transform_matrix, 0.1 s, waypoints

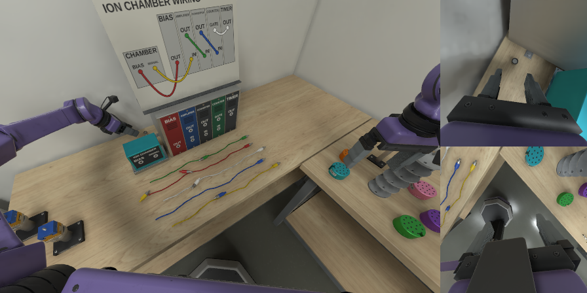R 383 -341 270, 0 0 -100, 0 -100 0, 94. L 631 450 72, 42 -32 -85, -59 -81 1, 49. Base. Camera 127 6 604, 64 5 -77, 8 -100 0
right matrix: 1.000 0.002 0.002 0.383 0.002 -1.000 -0.002 -0.341 0.002 0.002 -1.000 0.270; gripper: 0.094
left matrix: 0.690 -0.587 0.425 0.631 -0.494 -0.810 -0.316 0.450 0.529 0.008 -0.848 0.072; gripper: 0.049
base: 0.000 0.000 0.000

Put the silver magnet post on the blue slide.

right matrix: 1.000 0.000 0.000 0.383 0.000 -1.000 0.000 -0.341 0.000 0.000 -1.000 0.270
left matrix: 0.688 -0.581 0.434 0.642 -0.490 -0.814 -0.313 0.443 0.535 0.002 -0.845 0.058
